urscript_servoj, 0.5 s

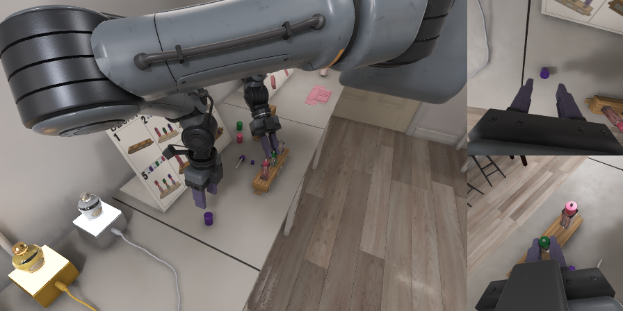R joints 56 35 -98 97 -58 14 7, 248 -55 875, -54 46 -70, 65 76 0, 20. L joints 86 50 -124 122 -58 -21 -23, 323 246 913, 0 0 -100, 1 -100 0, 46. Torso joints 617. Camera 46 624 1440, 35 -68 -64, -89 -46 0
servoj([0.9779, 0.6060, -1.7189, 1.6994, -1.0134, 0.2466, 0.1289]) # right
rq_move(202) # right
servoj([1.4939, 0.8736, -2.1624, 2.1261, -1.0170, -0.3681, -0.4034]) # left
rq_move(131) # left
set_torso([0.617])

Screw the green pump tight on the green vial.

servoj([0.9749, 0.6027, -1.7211, 1.6935, -1.0108, 0.2436, 0.1259]) # right
rq_move(164) # right
servoj([1.4949, 0.8733, -2.1618, 2.1270, -1.0181, -0.3673, -0.4022]) # left
